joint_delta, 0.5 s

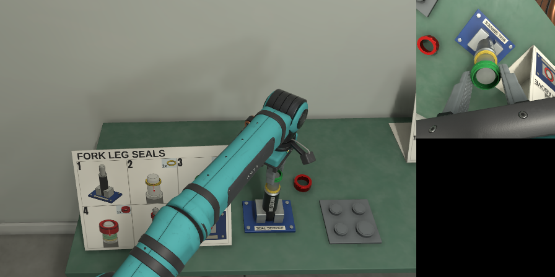R joints -43 4 88 0 88 -91, 530 437 210, 0 -1 -100, -72 -70 0, 40. Base. Camera 245 -181 1041, 12 68 -72, 98 -19 -2

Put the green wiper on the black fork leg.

R499500520500481231490 B500500500
